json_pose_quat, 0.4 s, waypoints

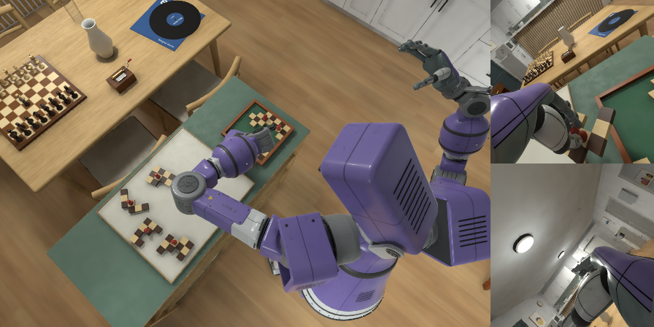R 414 -200 546, 0 99 16, 97 -4 24, 96, tips 15 -12 123, 21 106 124, 4 106 125, -13 107 122. L 445 271 127, -2 2 -100, -67 -74 0, 8, tips 15 -34 125, 25 -57 126, 6 -57 126, -10 -38 60. Base. Camera 5 338 1134, 34 -8 -94, -18 -98 2
{"right": {"position": [0.414, -0.200, 0.546], "rotation": [0.468, -0.399, -0.509, -0.602], "gripper": 0.096, "thumb": [0.015, -0.012, 0.123], "index": [0.021, 0.106, 0.124], "middle": [0.004, 0.106, 0.125], "ring": [-0.013, 0.107, 0.122]}, "left": {"position": [0.445, 0.271, 0.127], "rotation": [0.007, -0.932, 0.361, 0.011], "gripper": 0.008, "thumb": [0.015, -0.034, 0.125], "index": [0.025, -0.057, 0.126], "middle": [0.006, -0.057, 0.126], "ring": [-0.010, -0.038, 0.060]}, "base": [0.000, 0.000, 0.000]}

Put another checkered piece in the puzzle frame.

{"left": {"position": [0.486, 0.197, 0.126], "rotation": [0.004, -0.989, 0.148, 0.016], "gripper": 0.000, "thumb": [0.016, -0.042, 0.123], "index": [0.023, -0.051, 0.125], "middle": [0.006, -0.054, 0.124]}}
